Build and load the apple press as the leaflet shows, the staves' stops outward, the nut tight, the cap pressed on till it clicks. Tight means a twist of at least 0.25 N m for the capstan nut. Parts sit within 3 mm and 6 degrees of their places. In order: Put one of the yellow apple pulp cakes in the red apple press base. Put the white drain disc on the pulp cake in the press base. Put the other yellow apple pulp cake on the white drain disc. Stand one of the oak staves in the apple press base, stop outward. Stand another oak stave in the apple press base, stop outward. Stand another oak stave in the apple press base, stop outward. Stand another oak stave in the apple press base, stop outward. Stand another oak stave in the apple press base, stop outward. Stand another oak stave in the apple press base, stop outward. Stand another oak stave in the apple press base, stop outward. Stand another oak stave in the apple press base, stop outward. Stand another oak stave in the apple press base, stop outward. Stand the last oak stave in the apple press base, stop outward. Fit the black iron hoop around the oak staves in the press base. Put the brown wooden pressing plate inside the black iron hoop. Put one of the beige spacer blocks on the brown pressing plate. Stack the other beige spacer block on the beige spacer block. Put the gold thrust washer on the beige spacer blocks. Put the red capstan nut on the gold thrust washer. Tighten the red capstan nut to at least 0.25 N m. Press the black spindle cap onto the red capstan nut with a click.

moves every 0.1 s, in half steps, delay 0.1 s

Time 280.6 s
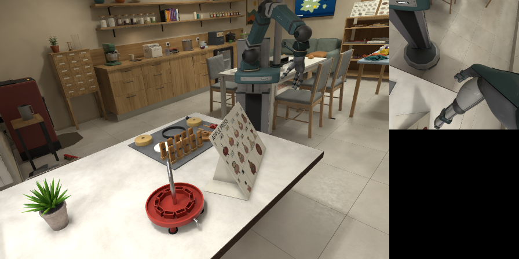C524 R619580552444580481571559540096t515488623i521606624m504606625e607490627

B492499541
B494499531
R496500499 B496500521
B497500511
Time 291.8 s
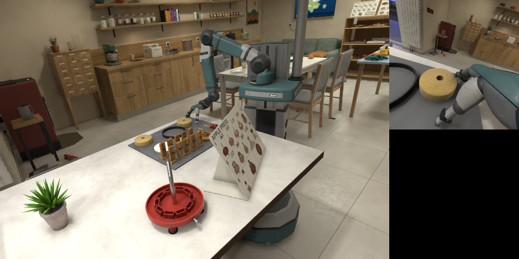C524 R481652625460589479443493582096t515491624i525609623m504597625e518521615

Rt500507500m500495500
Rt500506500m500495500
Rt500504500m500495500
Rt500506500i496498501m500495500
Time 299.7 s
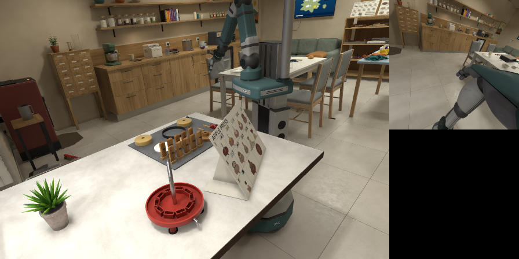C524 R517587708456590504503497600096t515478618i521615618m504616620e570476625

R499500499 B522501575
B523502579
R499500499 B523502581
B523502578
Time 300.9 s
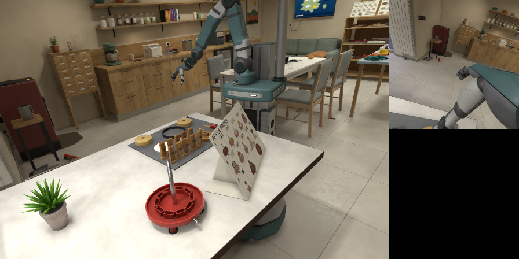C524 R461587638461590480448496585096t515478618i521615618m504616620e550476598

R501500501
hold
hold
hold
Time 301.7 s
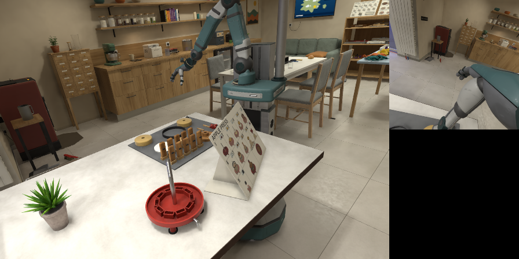C524 R460588636461590479447496585096t515478618i521615618m504616620e549476598

R509588478503492497500
R512606471503490497500
R514618469503490497500
R514622467501490496500
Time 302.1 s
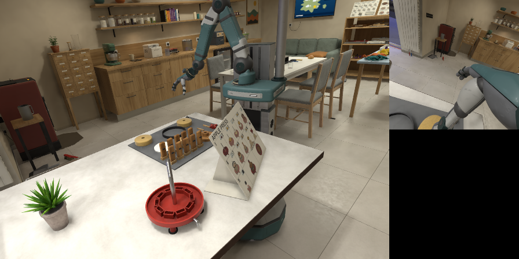C524 R463609631465591479441496581096t515478618i521615618m504616620e528484607

R514620467502490494500
R513610474503490497500
R509598481501494499500
R505574491
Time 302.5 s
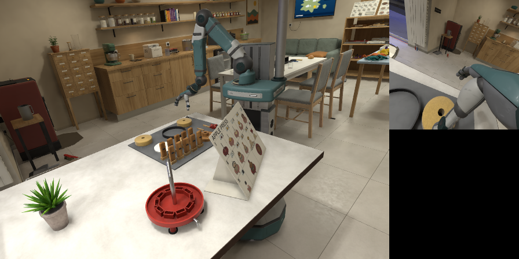C524 R465631626469592478436496577096t515478618i521615618m504616620e511497613

R503550497
R501526499
hold
hold
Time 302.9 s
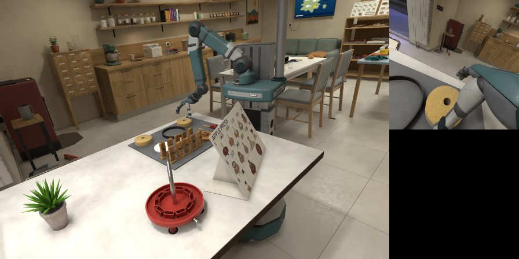C524 R466643624469593478435497576096t515478618i521615618m504616620e501508617

hold
hold
R500512500
R500526500501498499500
R500536500
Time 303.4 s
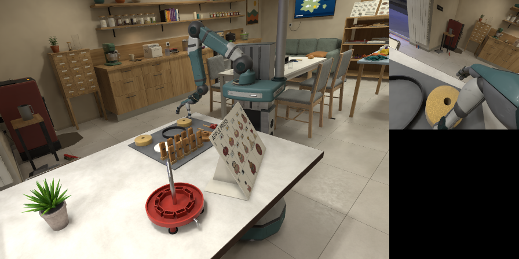C524 R466644624469593478435497576096t515478618i521615618m504616620e501509617

R501538501t500504502i500497502m500494503
R503536500
R501530501i500497503m500495503
R500518500t500502501i500496503m500495503
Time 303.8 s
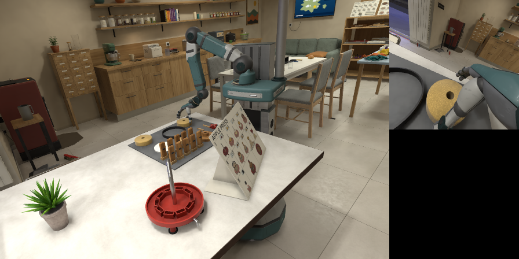C524 R466651624470593478435497576096t515481619i521613620m504612622e496517619

Ri500495503m500495502
Rt500499500i500492504m500495502
Rm500495501
Ri500494502m500494500
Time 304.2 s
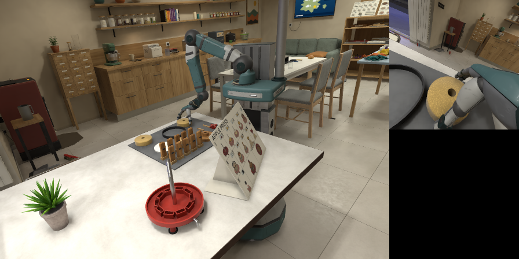C524 R466653624470593478435497576096t515482620i521607624m504605625e495519620

Ri500499500
Ri500501500m500496500
R501502499500500500500t500501500m500495500
Rm500495500
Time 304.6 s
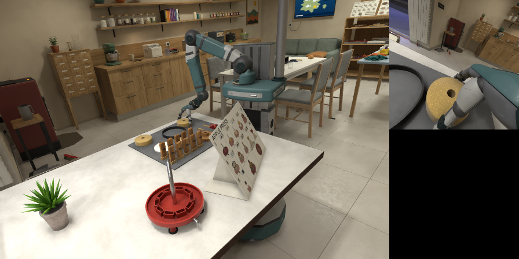C524 R466653624470593478435496576096t515480619i521605625m504600625e495519620

Rt500507502i500496501m500499500
Rt500517505i499489503m500496501
Rt500526506i499483504m500492501
Rt500528505i499481504m500489500
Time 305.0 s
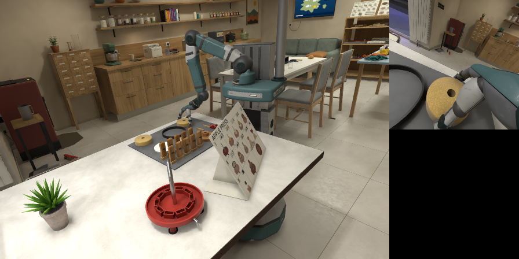C524 R466653624470593478435496575096t515484621i522603625m504599626e495519620

R500502500
Rt501526505
hold
R499500501
R500482500
R500460500
R498444493500498500500
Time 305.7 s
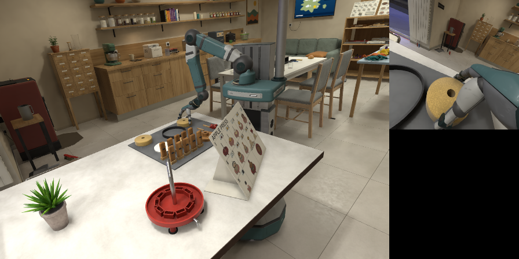C524 R466652624470593478435496576096t515484621i522603625m504599625e495518620

R497440482500494500500
R492450458500488500500
R486462434500482500500
R482464409500474500500
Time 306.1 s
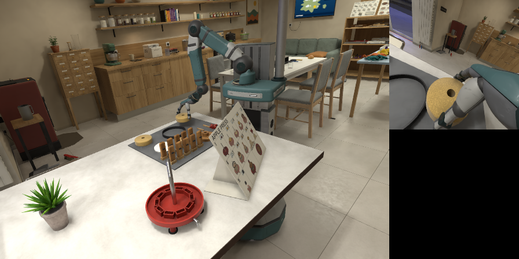C524 R466641620471593477431496573096t515484621i522603625m504599625e501506614

R479460388500468500500
R477456372499464501500
R475454368499464501500t500525504i498481504
R476454367497464500500
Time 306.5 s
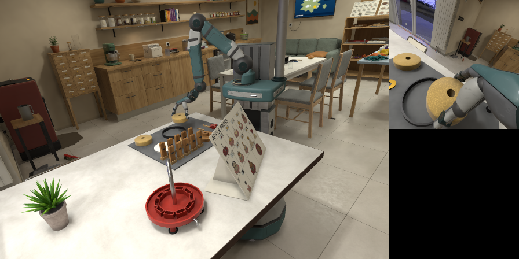C524 R462633599476593472417496556096t516484622i522604625m503600625e505499599

R475454366499464499500
R475454366500464500500
R476452364499466501500
R476452364497468500500t498523503m502488500
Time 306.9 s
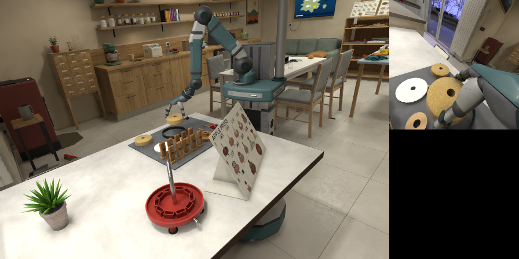C524 R457624572485593467406496533096t516485622i521604625m503600625e513491585

R476452364497470500500
R476452364499470501500
R476452364499472501500
R478452365497474500500
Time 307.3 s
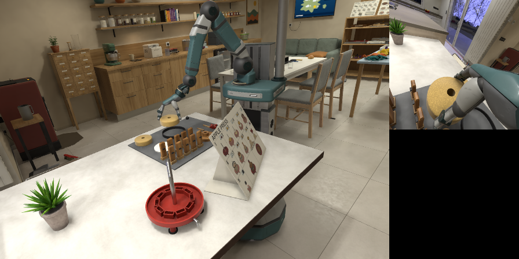C524 R452614545492593464401496511096t516486622i521605624m504601625e520488575

R478452365499476499500
R478452365500476500500t497521503i498478504m502486500
R478452365499478501500
R478454365499480501500
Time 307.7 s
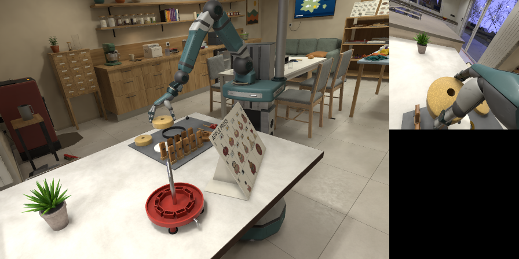C524 R447605518499593464400497493096t516486622i521605624m504601625e523488568

R478452365497482500500
R483454365497482500500
R489458365499482501500
R500464364499482501500
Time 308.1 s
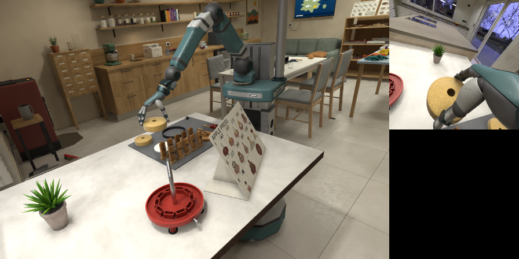C524 R443595487505593464403497478096t516485622i521605624m504601625e522493556

R512470363499482501500t497520503
R524478364499480501500
R536484366499480501500
R547490368497480500500
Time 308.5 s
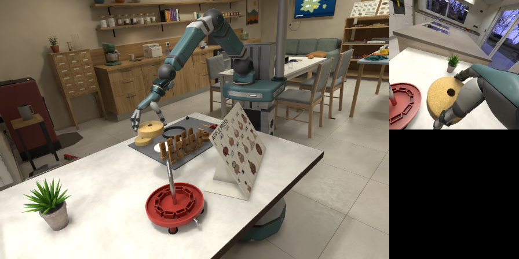C524 R446589459510593465407497464096t515485622i521605624m504601625e521501544

R555494372497482500500
R556498376497482500500
R554498385499484501500
R544500405499486501500
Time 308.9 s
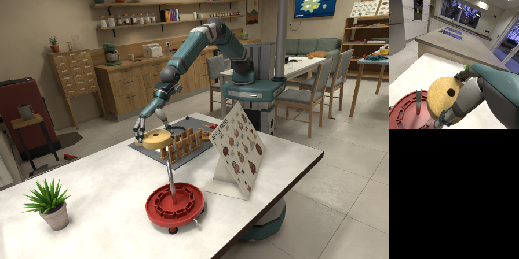C524 R456589436514593466412497453096t515485622i521605624m504601625e522509535

R534504429497490500500t498519503i498477504
R521516455497494500500
R511526475
R505520488
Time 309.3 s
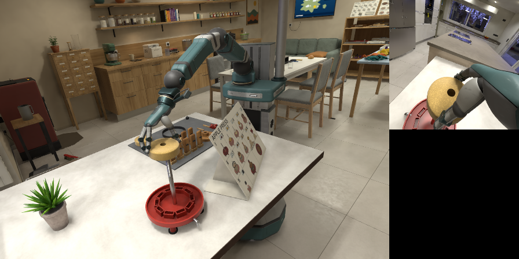C524 R463590420517593467416496446096t515485622i522605624m504601625e523519527

R503506497
hold
hold
hold
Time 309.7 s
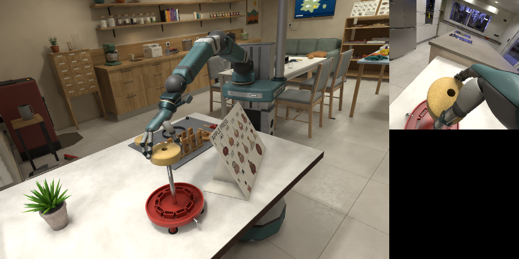C524 R464593419517593467416496446096t515485622i522605624m504601625e523520526

R503508503497504497500t499518503i497477504
R506516508496506496500
R505524507
R501532501499502499500
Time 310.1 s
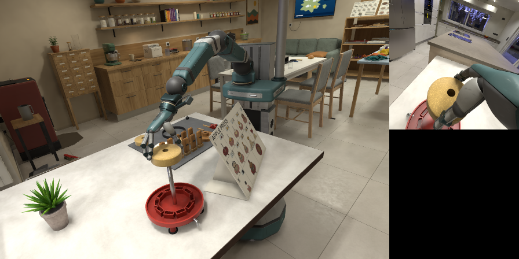C524 R465595419517592465415496448096t515485622i521605624m504601625e523520526

R500552500
R500568500
R501576501
R501580501
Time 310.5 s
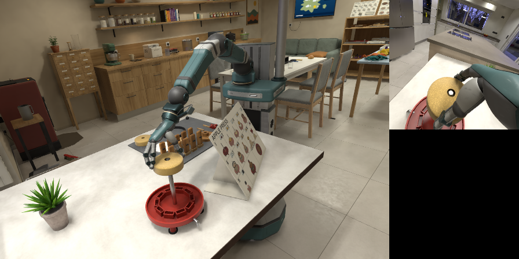C524 R465605419518592464414496449096t515485622i521605624m504600625e522524524

R500580503
R499580501
R499578501500500500500
R500580500i498476504
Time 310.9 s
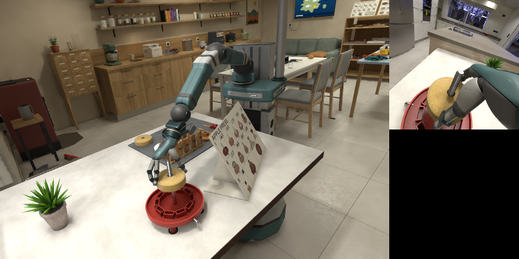C524 R465623419518592464414497449096t515485622i521605624m504600625e520534521

R500576500
R501572501
R500554503
R499534501
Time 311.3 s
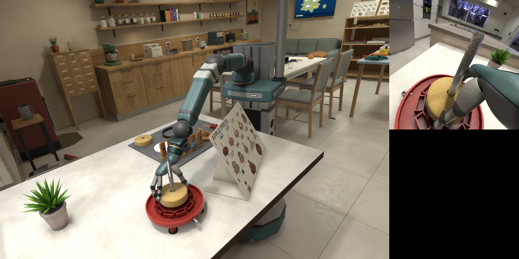C524 R465639419518592465414497449096t515484622i521604625m504600625e518546518

R499514501
hold
hold
hold
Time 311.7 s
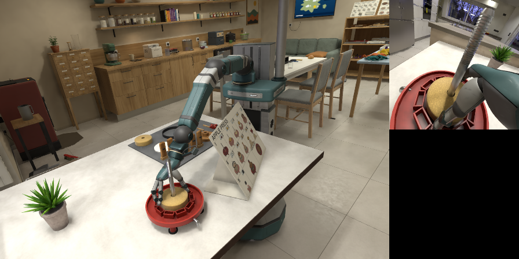C524 R465643419517592464414495449096t515484622i522604625m505600625e518549518

R504506501
R506508500t499514503i498482504m501490501
Rt500505502i499494502m500497501
Rt500499500i500501500m500501500
Rt500499500i500504499m500503500
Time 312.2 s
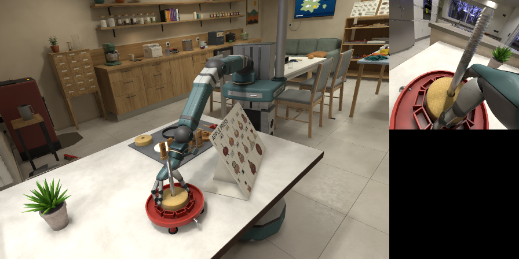C524 R465643419517592463414495449096t515481620i522603625m505600625e518549518

Rt501499499i500507497m499506500
Rt501492495i499511494m499518494
Rt500494496i500511494m498519493
Rt500498498i500509495m498520492
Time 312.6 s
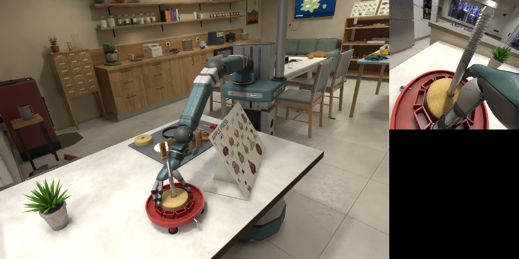C524 R465644420517592464414496449096t516476618i521609623m505609623e518549518

Ri500505496m499504498
Rt501502501i500504497m500497501
Ri500504497
Rt500501500i500504497
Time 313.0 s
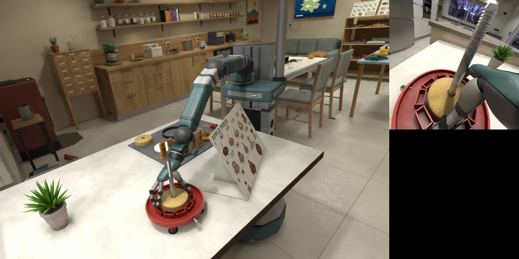C524 R465644419518592464414497449096t516477618i521612621m504618619e518550518

Rt499501500i500504497
Ri500504497
Ri500504497
Ri500504497
Ri500504497
R500498500i501504497
R499484504i501504497
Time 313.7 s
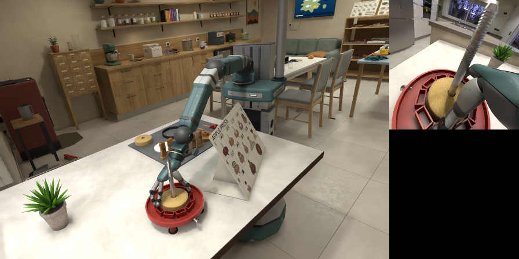C524 R465644419518592464414497449096t515478618i521612621m504616619e518550518

R498464506i501504497
R495438509500502500500i500504497
R494418513i500504497
R492400515i500504497
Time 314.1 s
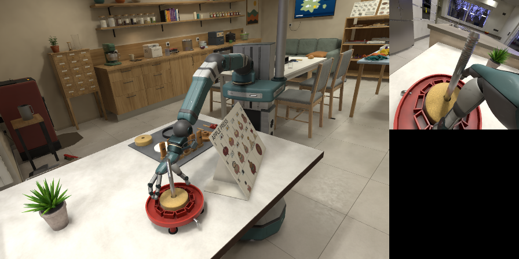C524 R464632421517592464414496450096t515478618i521612621m504616620e519539520

R492388515500502500500i500504497
R492382515i500504497
R492384515501502499500i500504497
R494396513i500504497
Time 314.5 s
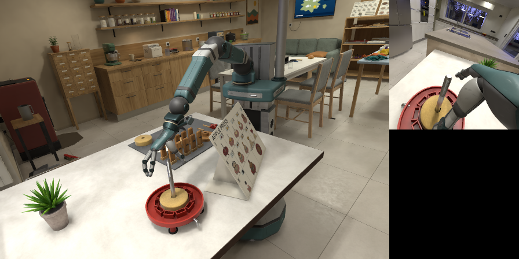C524 R463611424517592463413496451096t515478618i521613621m504616620e520526524

R496410510i500504497
R498434506500500500500i500504497
R497456503i501504497
R499478501i501504497
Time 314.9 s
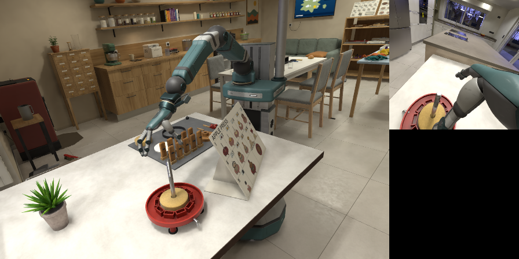C524 R462594426516592464413496451096t515478618i521613621m504616620e523515530

Ri501504497
Ri500503497
Ri500503497
Ri500506496
Rt500501500i499504497m500492501
Rt500504503i497500500m500466499
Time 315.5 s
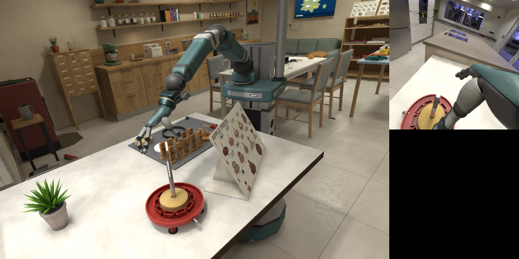C524 R462593426516592464413496451096t515478618i521613621m504616620e523514530

Rt500507504i495495502m501442482
Rt500509505i495493503m502441463
Ri497494502m502462457
hold
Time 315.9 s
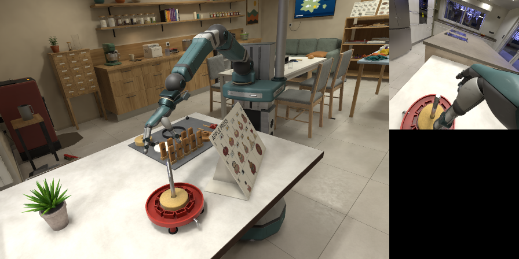C524 R462593426516592464413496451079t515485622i516607623m505552594e523514530

hold
hold
R499502504t500501500i500498501
R495508517503500500500t500511502i500483500
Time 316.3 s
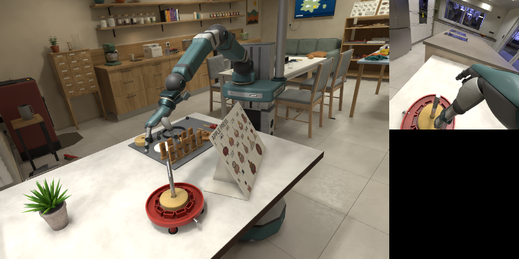C524 R462593426516592464413496451072t515488623i515606624m506544574e523514530

R491514537504502501500t500514501i500483499
R484524560506502502500t500514499i500486496
R478534582507502504500t500510494i500490487
R474544602509504505500t500511487i500496492
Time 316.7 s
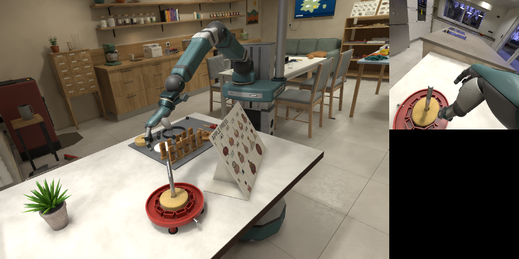C524 R459597436515593467412497452047t515503624i515587622m506543574e522511533

R470548612510504504500t500509486i500497492
R470550615510504504500t500506495i500498498
R470550615510506504500t500505502i501490494m500500498
R469550617511506502500t500500497i500498497m499500500
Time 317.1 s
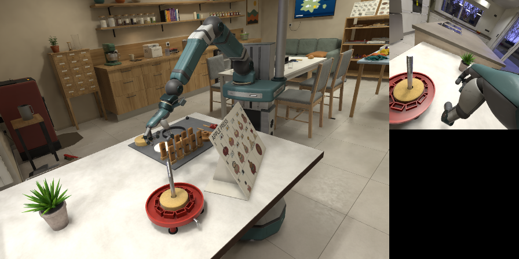C524 R453608462510596473411497455032t515514613i515579612m506544574e519505542

R468550618511506502500t500504496i500498501m500500499
R468550618511506502500t500507495i500497502m500500497
R468550618511508502500t500498498i500502499m500500501
R468552618513508501500
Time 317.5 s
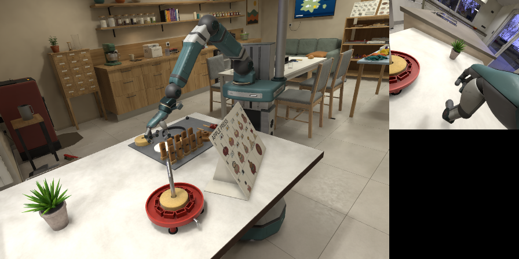C524 R446619487507598480408498460025t515519609i516575611m506543572e513504549

R468552618513508501500
R466552620513510501500t500498500i500502500
R466550620510510501500
R466550620510510501500
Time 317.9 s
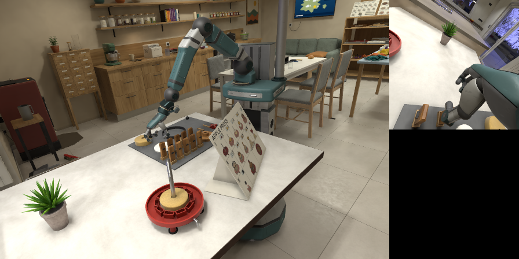C524 R440630511506599487406501466032t516514608i516580610m506543575e506506556

R468550618511510499500
R470546612510510498500
R474546602508510499500
R478550582507508498500
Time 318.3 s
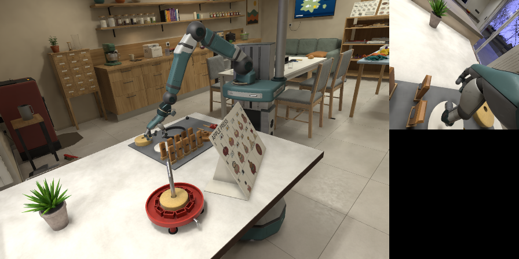C524 R434639532506600493404504473032t516514608i516580610m506543575e500509562

R484556560506506500500
R489554536
R495546517
R498526506
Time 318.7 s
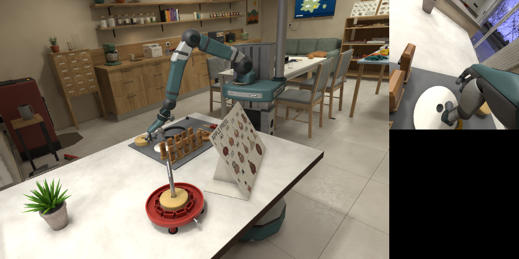C524 R432650542506600496403505476032t516514608i516580610m506543575e493517567

hold
R500500503
hold
hold
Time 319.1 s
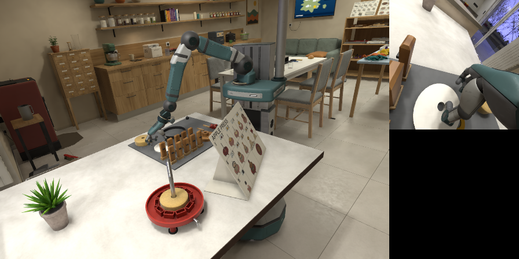C524 R431652543506600496403505476032t516514608i516580610m506543575e492519567

hold
R499512499
R496524499
R496530499
R499526499
